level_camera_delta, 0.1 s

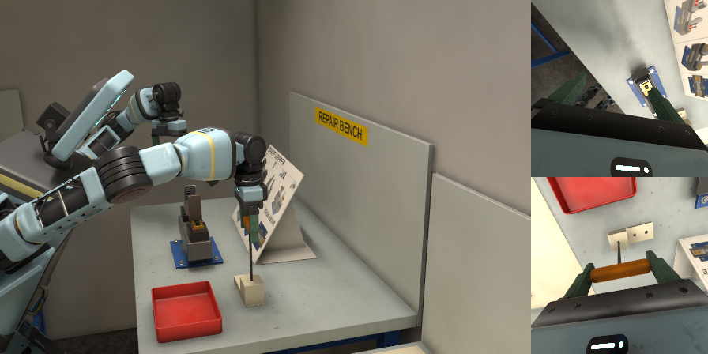R -50 490 1236, 0 100 1, -26 -1 97, 89. L -322 421 1737, 0 100 0, 86 0 -50, 110. Base. Camera 1546, -1 28 96, 100 2 0

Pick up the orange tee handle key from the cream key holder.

R497466505500500500490 L500500500 B500500500
